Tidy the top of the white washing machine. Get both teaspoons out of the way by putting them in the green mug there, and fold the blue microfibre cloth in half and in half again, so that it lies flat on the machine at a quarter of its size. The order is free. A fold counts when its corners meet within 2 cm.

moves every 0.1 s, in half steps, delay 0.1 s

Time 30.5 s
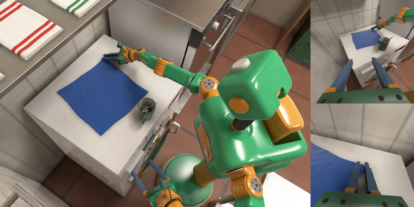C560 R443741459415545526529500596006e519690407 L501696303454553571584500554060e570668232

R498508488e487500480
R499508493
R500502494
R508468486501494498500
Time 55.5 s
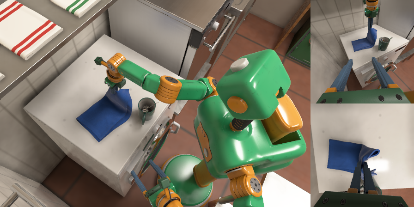C560 R464710385487598511561499579006e517649353 L500696303454553571584500554060e570668232

hold
R500496500
hold
hold
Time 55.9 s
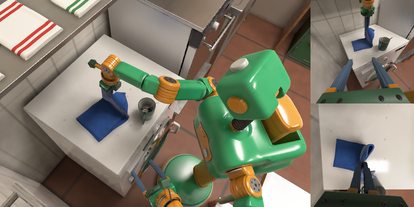C560 R462709383486598511559500580006e517649353 L500696303454553571584500554060e570668232

hold
hold
hold
hold
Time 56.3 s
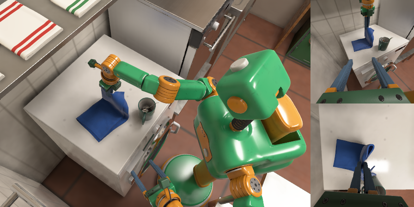C560 R462709383486598511559500580006e517649353 L500696303454553571584500554060e570668232

hold
hold
hold
hold
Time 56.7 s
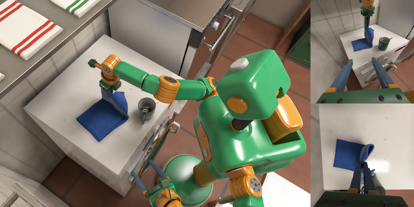C560 R462709383486598511559500580006e517649353 L500696303454553571584500554060e570668232

hold
hold
hold
hold
